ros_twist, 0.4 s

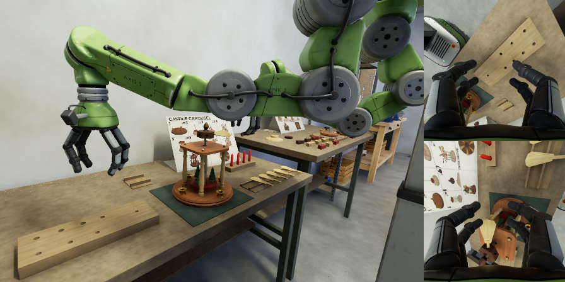R 468 -53 1020, 48 0 -88, -88 0 -48, 47, tips 19 -31 147, 18 31 147, -18 31 147, -18 -31 147. L 430 504 980, 0 -1 -100, 74 67 -1, 63, tips 19 39 146, 18 -39 147, -18 -39 147, -18 38 146. Base. Camera -91 635 1160, 71 -67 -22, -68 -74 5

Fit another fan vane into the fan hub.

right_twist: {linear: {x: -0.003, y: -0.038, z: -0.130}, angular: {x: 0.00, y: 0.00, z: 0.00}}
right_gripper: {position: 0.046}
right_thumb: {thumb_x: 0.000, thumb_y: 0.000, thumb_z: 0.000}
right_index: {index_x: 0.000, index_y: 0.000, index_z: 0.000}
right_middle: {middle_x: 0.000, middle_y: 0.000, middle_z: 0.000}
right_ring: {ring_x: 0.000, ring_y: 0.000, ring_z: 0.000}
left_twist: {linear: {x: 0.000, y: 0.000, z: 0.000}, angular: {x: 0.00, y: 0.00, z: 0.00}}
left_gripper: {position: 0.062}
left_thumb: {thumb_x: 0.000, thumb_y: 0.000, thumb_z: 0.000}
left_index: {index_x: 0.000, index_y: 0.000, index_z: 0.000}
left_middle: {middle_x: 0.000, middle_y: 0.000, middle_z: 0.000}
left_ring: {ring_x: 0.000, ring_y: 0.000, ring_z: 0.000}
cmd_vel: {linear: {x: 0.000, y: 0.000}, angular: {z: 0.000}}
